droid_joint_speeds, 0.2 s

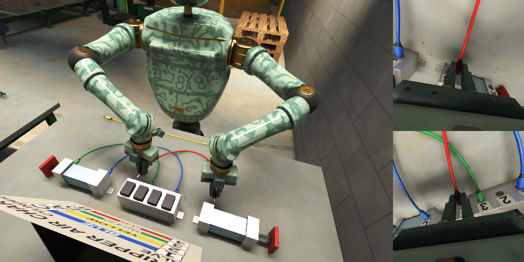R joints 97 7 -113 81 -116 78 -116, 503 -10 923, 14 -2 -99, 17 99 0, 13. L joints 91 49 -104 99 -127 82 -138, 504 267 923, 13 3 -99, -20 98 0, 13. Torso joints 365. Base. Camera 869 261 1532, -72 -16 -68, -28 96 7

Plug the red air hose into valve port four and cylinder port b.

[-0.15, -0.07, -0.07, -0.18, 0.03, -0.20, -0.48, 1.00, -0.15, -0.12, -0.05, -0.13, 0.03, -0.29, -0.42, 1.00, 0.000, 0.000, 0.000, 0.00]
